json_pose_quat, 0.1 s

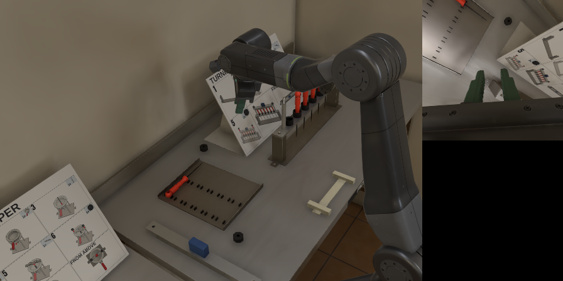R 604 232 275, 32 12 -94, 94 -18 30, 25. Base. Camera -460 473 962, 80 -11 -59, -20 -98 -9
{"arm": {"position": [0.604, 0.232, 0.275], "rotation": [0.059, 0.751, 0.637, 0.163], "gripper": 0.025}, "base": [0.000, 0.000, 0.000]}

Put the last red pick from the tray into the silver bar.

{"arm": {"position": [0.586, 0.282, 0.272], "rotation": [0.084, 0.720, 0.677, 0.131]}}
